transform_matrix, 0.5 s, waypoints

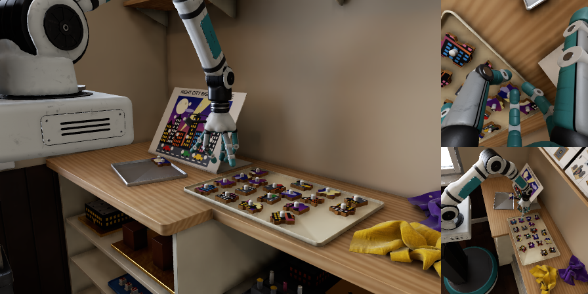R 598 220 73, 0 1 -100, 100 -3 0, 25, tips 0 -21 146, 106 -34 135, 12 16 147, -12 17 147, -112 -36 129. Base. Camera -81 -649 371, 60 77 -23, 79 -62 0
matrix: 0.031 1.000 -0.001 0.598 1.000 -0.031 0.006 0.220 0.006 -0.001 -1.000 0.073; gripper: 0.025; thumb: 0.000 -0.021 0.146; index: 0.106 -0.034 0.135; middle: 0.012 0.016 0.147; ring: -0.012 0.017 0.147; little: -0.112 -0.036 0.129
base: 0.000 0.000 0.000

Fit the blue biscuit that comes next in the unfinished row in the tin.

matrix: -0.017 1.000 -0.003 0.671 1.000 0.017 -0.003 0.053 -0.003 -0.003 -1.000 0.072; index: 0.111 -0.036 0.131; ring: -0.012 0.016 0.147; little: -0.112 -0.036 0.130
